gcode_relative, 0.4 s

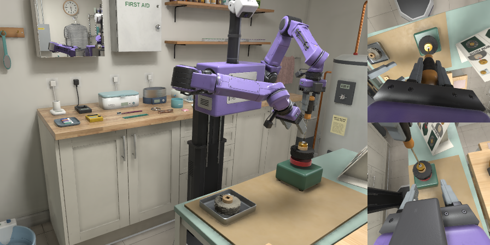R 486 -55 307, 1 71 -71, 100 -2 0, 60. L 454 74 366, -1 1 -100, 44 90 0, 30. Base. Camera 1137 -1088 657, -77 56 -29, 58 81 2

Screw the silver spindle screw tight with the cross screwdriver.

T2 G91 G1 X0.2 Y-1.8 Z0.3 A0.4 B-0.3 C12.7 S21.2
